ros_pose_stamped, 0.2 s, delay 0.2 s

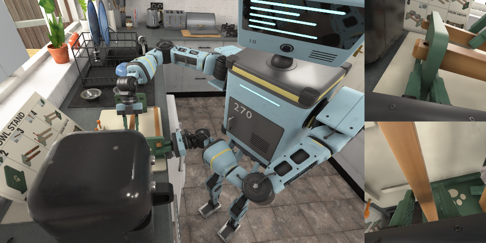R 482 -355 91, 24 43 -87, -87 49 1, 38. L 432 -211 54, 85 -48 -21, -49 -87 -1, 14. Base. Camera 724 281 708, -50 -57 -65, -78 62 5
right_pose: {position: {x: 0.4817, y: -0.3546, z: 0.0906}, orientation: {x: -0.487, y: 0.836, z: 0.129, w: 0.216}}
right_gripper: {position: 0.0375}
left_pose: {position: {x: 0.4322, y: -0.2106, z: 0.0537}, orientation: {x: 0.752, y: -0.200, z: 0.608, w: 0.156}}
left_gripper: {position: 0.0137}
base: {forward: 0.0000, left: 0.0000, turn_left: 0.000}

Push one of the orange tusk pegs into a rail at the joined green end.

right_pose: {position: {x: 0.4962, y: -0.3559, z: 0.1315}, orientation: {x: -0.539, y: 0.810, z: 0.101, w: 0.208}}
right_gripper: {position: 0.0347}
left_pose: {position: {x: 0.4323, y: -0.2106, z: 0.0533}, orientation: {x: 0.752, y: -0.199, z: 0.608, w: 0.159}}
left_gripper: {position: 0.0003}
base: {forward: 0.0000, left: -0.0001, turn_left: 0.000}
